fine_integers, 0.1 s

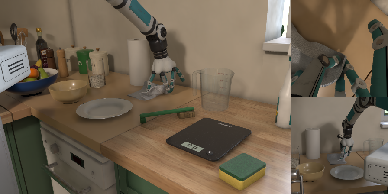R 626 -498 36, 11 -19 -97, -93 -38 -3, 1, tips 0 -10 147, 89 -29 145, 7 4 150, -3 8 150, -90 -31 144. Camera -507 -408 390, 95 1 -32, -1 -100 -5
62591,-49815,3631,25097,-16931,3120,136,0,-976,14709,8905,-2880,14479,680,419,15042,-323,764,15024,-9022,-3059,14399

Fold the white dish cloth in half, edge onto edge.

62609,-49851,3496,25369,-16287,3112,4017,0,2513,11833,8968,-2929,14512,-1777,-2481,12238,1737,-2366,12165,-8871,-2849,14500
